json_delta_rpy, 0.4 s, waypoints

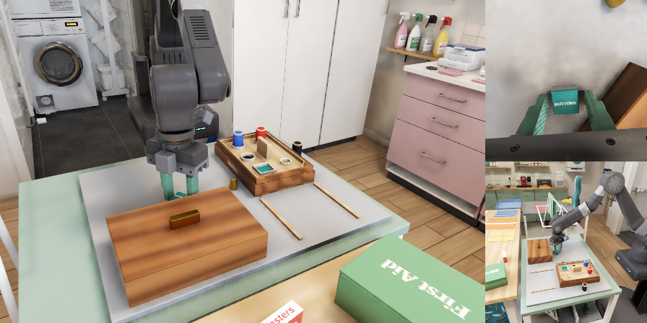R 627 -145 35, 0 0 -100, 80 60 0, 46. Base. Camera 1202 -292 435, -79 39 -48, 43 90 2

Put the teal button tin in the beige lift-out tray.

{"arm": {"position": {"x": -0.3, "y": 0.2, "z": 0.0}, "grip": 0.21}, "base": {"forward": -0.1, "left": 0.2, "turn_left": 0.0}}
